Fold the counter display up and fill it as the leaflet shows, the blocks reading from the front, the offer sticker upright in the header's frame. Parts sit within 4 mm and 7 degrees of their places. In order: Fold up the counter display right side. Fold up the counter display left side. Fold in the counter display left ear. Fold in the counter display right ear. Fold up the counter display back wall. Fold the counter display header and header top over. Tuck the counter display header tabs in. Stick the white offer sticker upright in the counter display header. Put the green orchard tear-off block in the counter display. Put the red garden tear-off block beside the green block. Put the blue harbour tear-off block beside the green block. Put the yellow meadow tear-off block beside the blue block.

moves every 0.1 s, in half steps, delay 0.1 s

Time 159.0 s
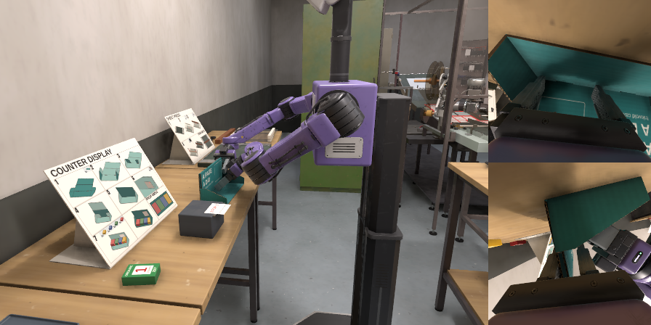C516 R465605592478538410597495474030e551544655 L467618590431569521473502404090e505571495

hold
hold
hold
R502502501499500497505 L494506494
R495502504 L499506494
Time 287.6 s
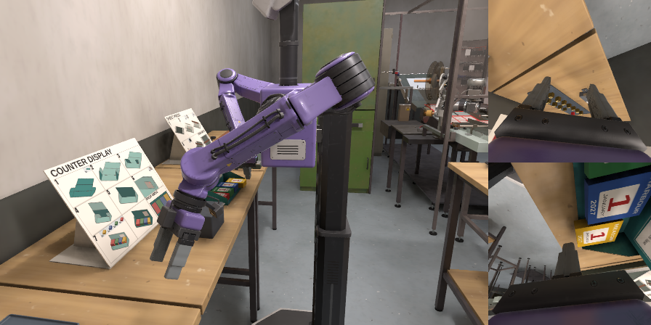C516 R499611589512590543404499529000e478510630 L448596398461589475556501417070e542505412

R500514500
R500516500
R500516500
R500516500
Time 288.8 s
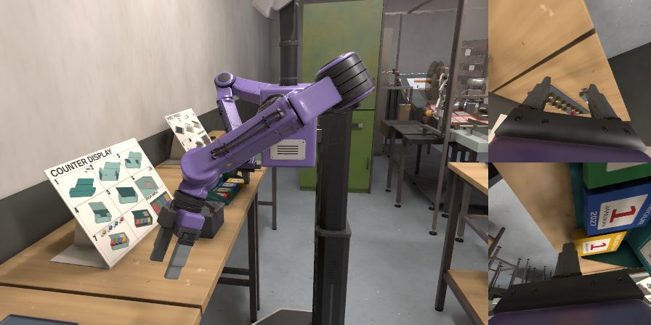C516 R497617589512590543404499529000e476513628 L448596398461589475556501417070e542505412

R485500504
R485500504
R485500504
R485500504
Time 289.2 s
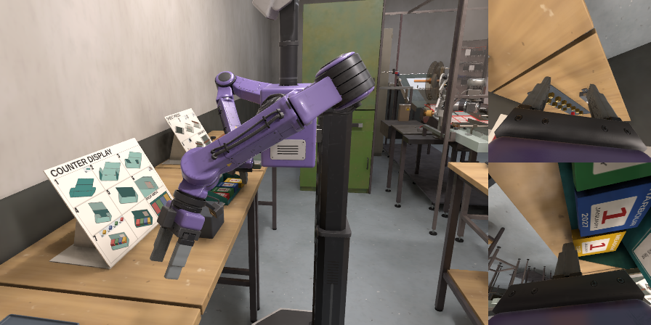C516 R495617590512590543404499529000e476513629 L448596398461589475556501417070e542505412

R485500504
R485500504
R488500504
R493500503
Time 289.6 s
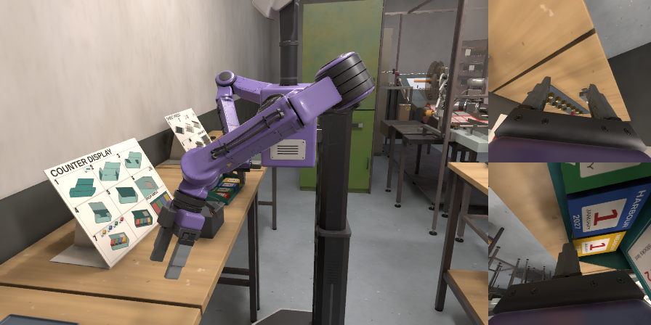C516 R492617590512590543404499529000e477512630 L448596398461589475556501417070e542505412

hold
hold
R508488498 Le495492497
R512472496
R512444489
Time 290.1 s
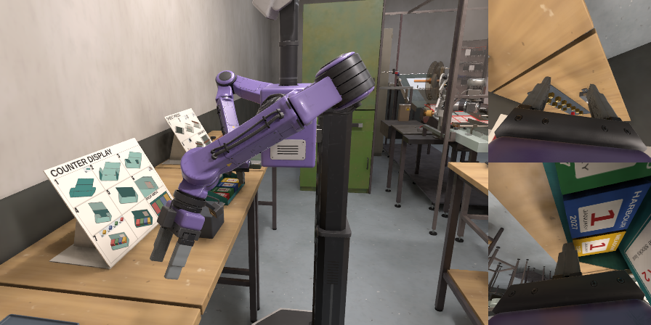C516 R492617591512590543404499529000e477512630 L448596398461589475556501417070e542505412

R507422483
R500406476
R495402472501502498514
R490402464501502498510
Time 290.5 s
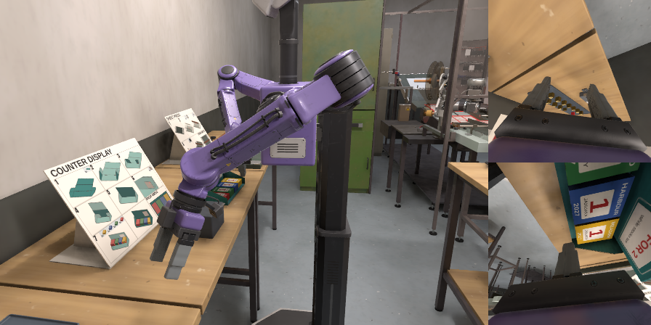C516 R493606588512590542404499529000e480505631 L448596398461589475556501417070e542504412

R488404461501502498534
R484404456
R484408453501500498540
R485424458500500500540
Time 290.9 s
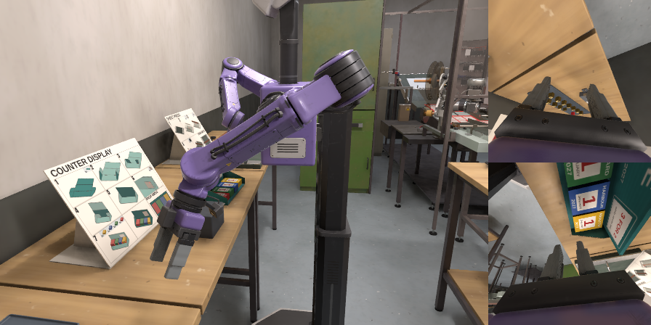C516 R491591582512590543404499529042e484496630 L448596398461589475556501417070e542504412

R487442465500500500540
R493466478501500498513
hold
hold
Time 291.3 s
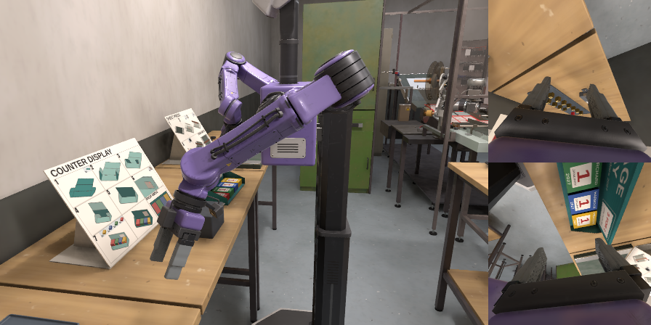C516 R489580576512590543404499529094e485492627 L448596398461589475556501417070e542504412

hold
hold
B496500500
B485500500
